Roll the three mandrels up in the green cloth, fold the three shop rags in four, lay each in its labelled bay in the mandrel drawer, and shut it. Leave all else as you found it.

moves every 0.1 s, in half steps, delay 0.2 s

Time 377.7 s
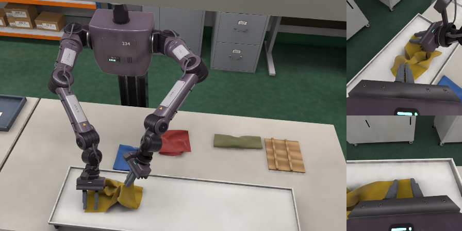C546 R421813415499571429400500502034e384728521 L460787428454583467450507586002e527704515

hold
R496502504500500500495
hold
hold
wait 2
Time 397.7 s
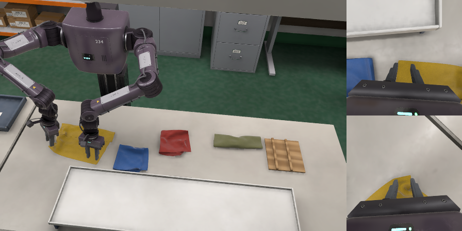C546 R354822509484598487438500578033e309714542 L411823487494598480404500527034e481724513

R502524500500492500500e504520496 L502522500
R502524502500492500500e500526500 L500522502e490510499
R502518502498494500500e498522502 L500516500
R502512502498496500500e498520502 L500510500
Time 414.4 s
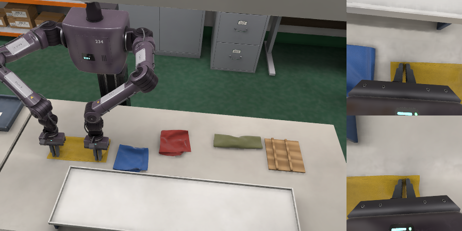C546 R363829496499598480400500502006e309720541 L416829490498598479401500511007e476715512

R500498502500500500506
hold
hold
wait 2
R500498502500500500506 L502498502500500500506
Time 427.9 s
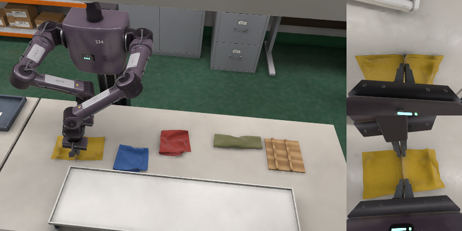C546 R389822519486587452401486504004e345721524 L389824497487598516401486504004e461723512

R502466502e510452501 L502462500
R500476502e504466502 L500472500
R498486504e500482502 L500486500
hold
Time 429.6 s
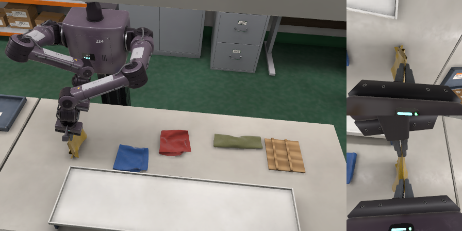C546 R385795519478585452403478505004e348690530 L384796497479596517403478505004e465709512

R438492506503504512500 L436492502499502512500
R432498507501502512500 L430498503499502514500
R434502507501502512500 L434502503499502514500
R442506508501504512500 L442502504499502512500
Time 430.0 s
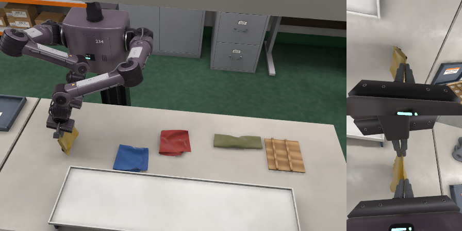C546 R371791519470583454405469507003e341687532 L370792498471594519405469507004e458711513

R453514509501502510500e486504501 L450508505499502508500
R465522512501502506500 L463516508499500506500
R491524511 L487524507
R517524508 L515526507
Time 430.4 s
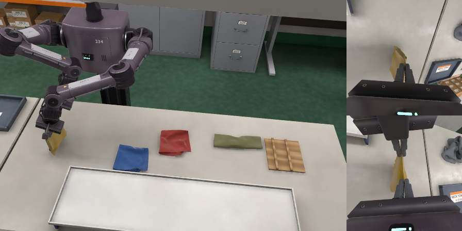C546 R360794520463581455407463508003e338688532 L358794499465592519407463508004e451714514

R535520505 L532520503
R542516502 L540514500
R546514501e547514487 L544512502
R547514503e551510491 L546512501
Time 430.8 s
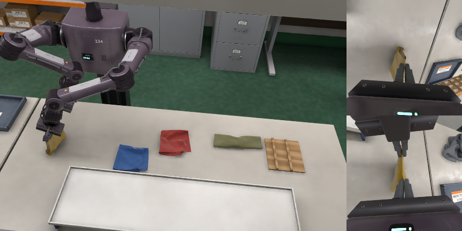C546 R365798521463581455408463508003e346692529 L362799500465592519408463508004e456717513

R547518503e549516491 L548514501e540500496
R546520501e545520491 L546518499
R542522502 L542522498
R538524502 L540526498
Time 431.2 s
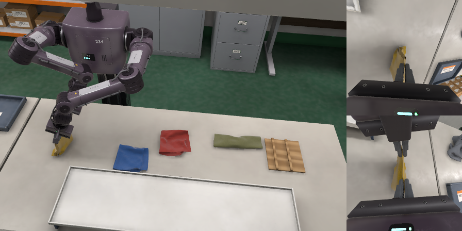C546 R376802521463581455408462509003e358696527 L373803499465592519408463508004e465717512

R536526500 L536524498
R536528500 L534524499
R536530502 L534526501
R534530501 L534528499
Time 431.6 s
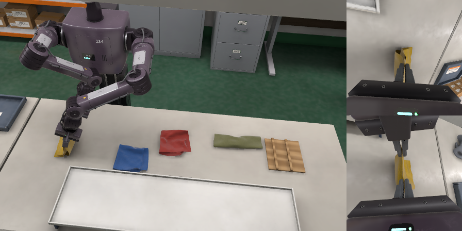C546 R383807520463581455408462509003e366702525 L380808499465592519408463508004e472720512

R532528499 L532530497
R530528499 L530532495
R530534501 L532536495
R530538501500498502500 L530538497498500502500
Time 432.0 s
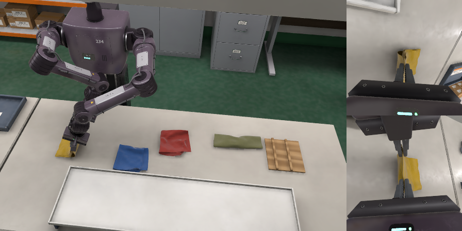C546 R391814520463581455408462509003e373708526 L388815498465592519408463508004e477723512

R528538501 L528538497
R526536503e522540504 L526534499498500502500
R521528504500500500500e508538501 L520526500500500502500
R512520503e502530500 L512518499e502506502
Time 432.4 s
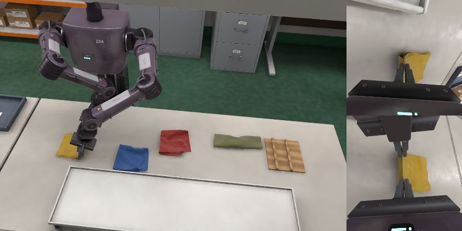C546 R397822519462581454408461508003e380716527 L394823497464591519408462508004e481727513

R504510504 L506508497
R498504504
L498498500
hold
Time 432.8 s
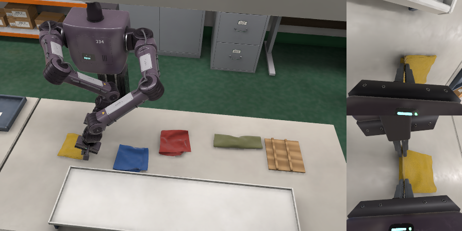C546 R400826519462580454408461508003e381720527 L397827497463591520408461508004e482728513

hold
R490486503 L490484499
R482472504e481472494 L482468500498500498500e492494499
R473456507502500498500e481442496 L474452503498500496500e481476494
R469442507502500496500e482416502 L468442503
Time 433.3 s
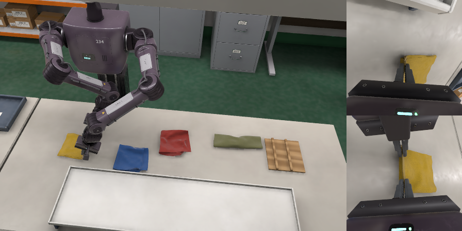C546 R399824519462580454408461508003e379717526 L396825497463591519408461508004e482727513

R465438508499502494500e477412506 L464438504500500496500
R463440508e471416511 L462438504500500496500
R458442504502500498500e465422516 L458442502498500496500
R456446502502500498500e451432513 L456444500498498496500
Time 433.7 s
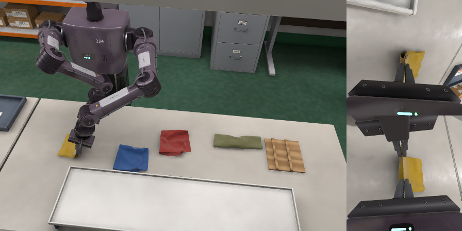C546 R392812520465582454407464508003e375699528 L390814498466592519407464508004e477720512

R452450503e449440513 L450448501
R448454503e458436522 L446450501
R446458503e456442527 L444452502500500500500
R448462503e444456522 L444454500
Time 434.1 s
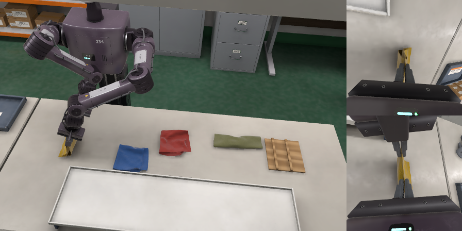C546 R380800519466582454406466508003e366684532 L378801498468593518406466508004e468715512

R444464504e436464521 L442460500
R440470504 L438468498498500502500
R436482502500500504500e431486515 L432478501498500504500
R434490503e433500511 L430486503
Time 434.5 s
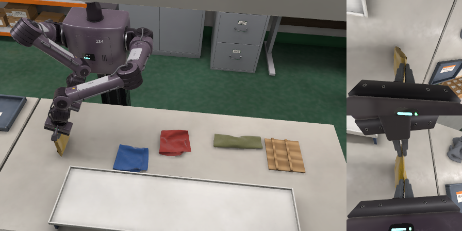C546 R370793519466582454406466508003e353675537 L368794498468593519406466508004e456711513

R444496504500502504500e447502509 L442494502498500504500
R460500504500502504500 L460500502
R482500504 L482500502500498504500
hold
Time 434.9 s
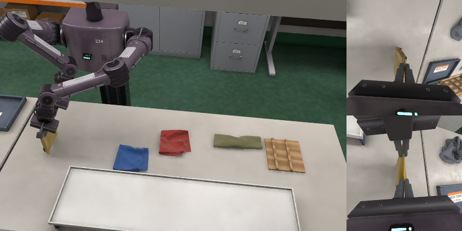C546 R356791520464582455407464508003e342674539 L354792498466592519407464509004e444712516

hold
L504498500498500500500
hold
hold
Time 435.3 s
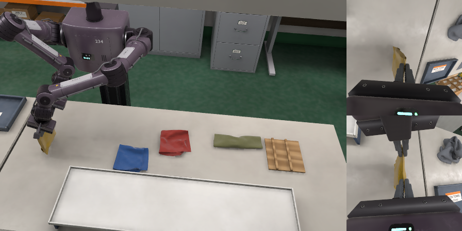C546 R355791520463581455408463508003e342674539 L352792498465591519408463508004e444712516

hold
hold
hold
hold
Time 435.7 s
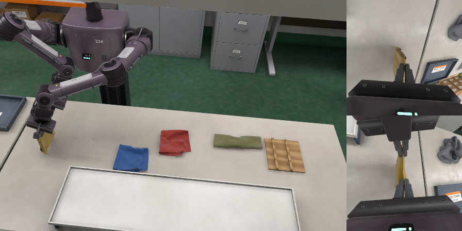C546 R355791520463581455408463508003e341674540 L352792498465592519408463508004e444712516

hold
hold
hold
hold
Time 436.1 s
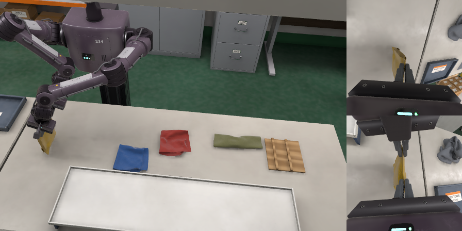C546 R355791520463581455408463508003e342674540 L352792498465592519408463508004e444712516

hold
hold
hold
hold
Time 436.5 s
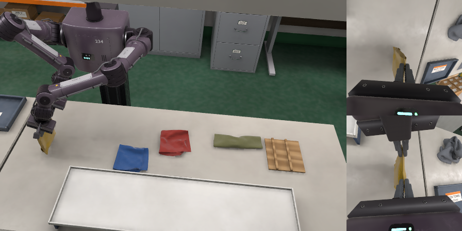C546 R355791520463581455408463508003e342674540 L352792498465592519408463508004e444712516

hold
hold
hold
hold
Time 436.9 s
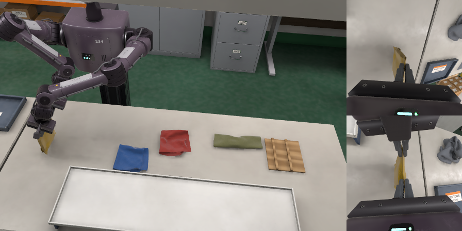C546 R355791520463581455408463508003e342674540 L352792498465592519408463508004e444712516

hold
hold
R504508504 L506506501
R508520503500500500500 L510516503500500498500
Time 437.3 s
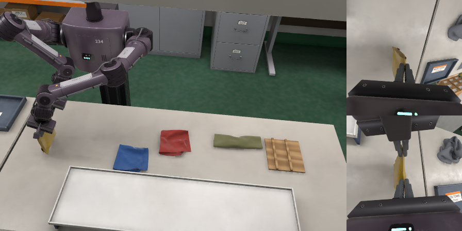C546 R355791520463581455408463508003e342674540 L352792498465592519408463508004e444712516

R519528504500500498500 L521526504
R529530505 L530530503498500498500
R537526504500500498500 L538526502
R543520504 L542518502500500498500
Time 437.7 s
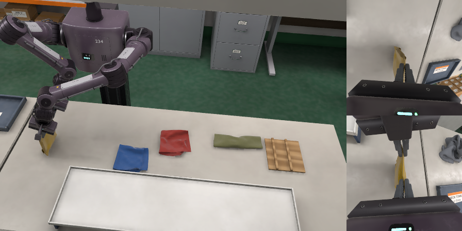C546 R357796520464582455407464508003e346679535 L355797499466592519407464508004e447715515

R547518503500500498500 L544516502
R546518501 L546518499500498498500
R546520501 L546520499
R544524500 L544522500
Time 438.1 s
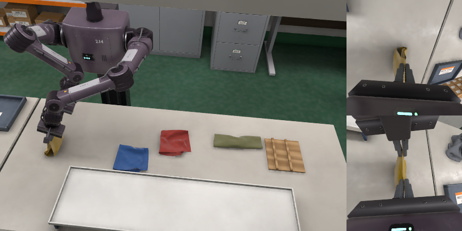C546 R367801520465582454407465508003e355684531 L365802499467593519407465508004e455717513

R542526500 L542522500
R540526500 L538522500
R540526500500500498500 L538526500
R540526500 L538528500
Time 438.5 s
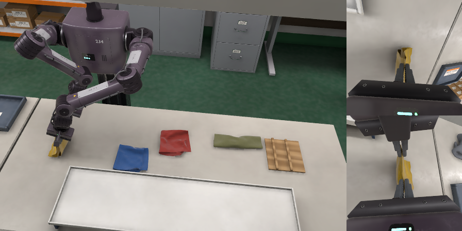C546 R375806519465582455407465508003e364691529 L373807498467593519406465508004e463719512

R538528500 L538526500
R536526500e536526498 L536524498
R536526500 L536526498
R538528500 L536528498
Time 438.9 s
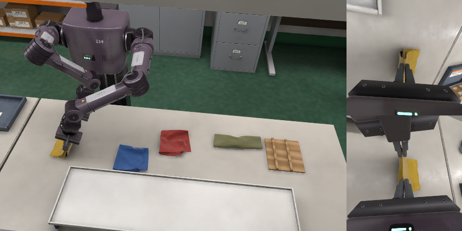C546 R384813519466582455406466508003e372697528 L382813497467593519406465508004e469722512

R536530500 L536530498
R534532503e520542496 L534532499
R532534503e509552493 L534534499
R530532501e512548497 L532532499
